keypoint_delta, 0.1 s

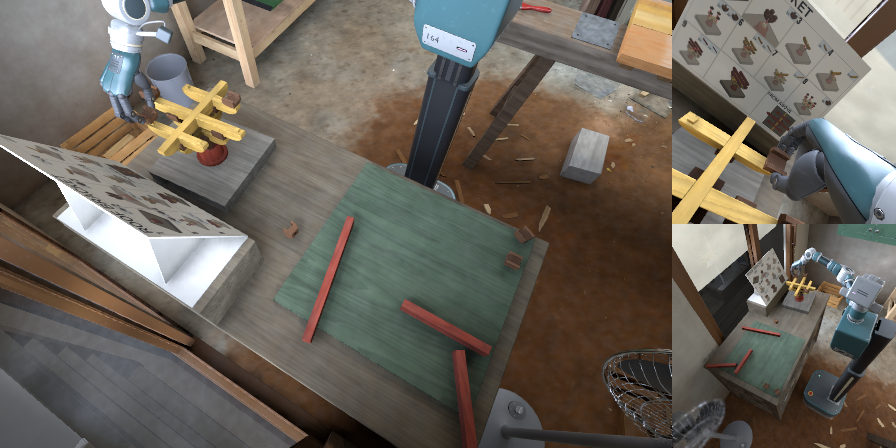R -459 629 637, 1 100 0, -45 1 -89, 30, tips 15 25 124, 24 69 125, 6 70 125, -11 42 56, -22 42 51. Base. Camera 1707, 0 88 47, 100 0 0

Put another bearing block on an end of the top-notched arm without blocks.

R503503500489500483501499511t501511497i499494499m500495499r500500500l500500500 B500500500
